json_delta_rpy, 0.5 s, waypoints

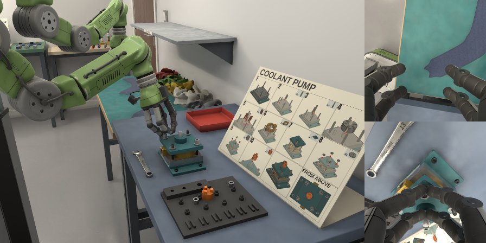R 441 -29 93, 31 -20 -93, 55 84 0, 0, tips 21 -6 143, 18 9 145, -18 7 144, -18 -7 143. L 294 561 170, 0 0 -100, 92 39 0, 55, tips 19 35 146, 18 -36 146, -18 -35 147, -18 35 146. Base. Camera 369 -899 481, 13 92 -38, 99 -14 -1

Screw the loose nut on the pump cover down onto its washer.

{"right": {"position": {"x": 7.2, "y": -3.1, "z": -0.2}, "rotation": {"roll": -0.4, "pitch": -0.1, "yaw": 6.6}, "grip": 0.17, "thumb": {"thumb_x": -2.6, "thumb_y": -13.1, "thumb_z": 4.1}, "index": {"index_x": 0.0, "index_y": 9.1, "index_z": 2.6}, "middle": {"middle_x": 0.0, "middle_y": 10.4, "middle_z": 2.5}, "ring": {"ring_x": 0.0, "ring_y": -11.4, "ring_z": 2.5}}, "left": {"position": {"x": 1.9, "y": -1.2, "z": 0.1}, "rotation": {"roll": 0.0, "pitch": 0.1, "yaw": 0.0}, "thumb": {"thumb_x": 0.0, "thumb_y": -0.2, "thumb_z": 0.0}, "index": {"index_x": 0.0, "index_y": -0.6, "index_z": -0.1}, "middle": {"middle_x": 0.0, "middle_y": 0.2, "middle_z": 0.0}, "ring": {"ring_x": 0.0, "ring_y": 0.1, "ring_z": 0.1}}, "base": {"forward": 0.4, "left": -0.4, "turn_left": -0.1}}
